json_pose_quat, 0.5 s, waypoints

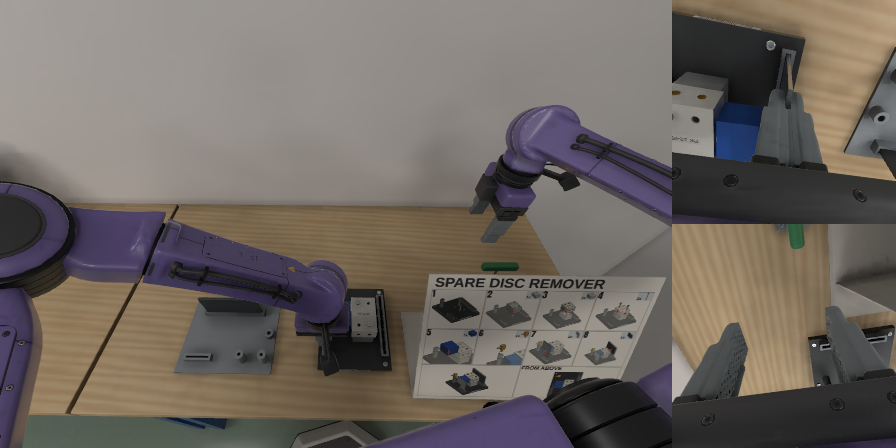R 423 -414 261, 1 1 -100, -97 25 -1, 68. L 329 -45 103, 0 0 -100, 26 97 0, 2. Base. Camera 125 -19 705, 63 -16 -76, -24 -97 0
{"right": {"position": [0.423, -0.414, 0.261], "rotation": [0.007, -0.611, 0.792, 0.002], "gripper": 0.068}, "left": {"position": [0.329, -0.045, 0.103], "rotation": [0.001, 0.129, 0.992, 0.001], "gripper": 0.002}, "base": [0.000, 0.000, 0.000]}

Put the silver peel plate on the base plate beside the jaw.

{"left": {"position": [0.329, -0.045, 0.097], "gripper": 0.000}}
